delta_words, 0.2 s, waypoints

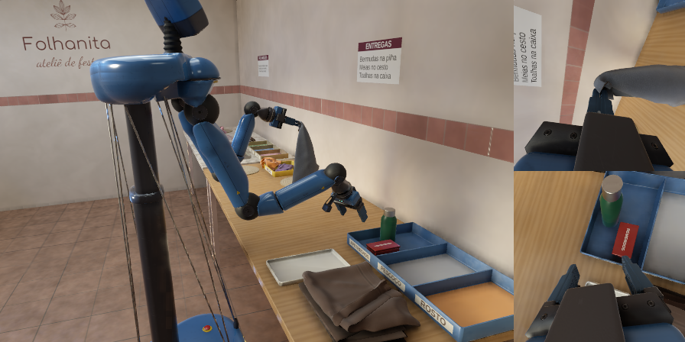R 345 550 1276, 40 84 37, 67 0 -74, 81. L 178 263 1700, 92 34 19, -31 93 -16, 2. Base. Camera 720, -1 28 96, 100 4 0

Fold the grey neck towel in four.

R left 8 up 2 away 4 tipaway 1 ccw 1 tipright 1 open 3 L right 1 near 3 tipnear 3 ccw 2 close 2 B500500500
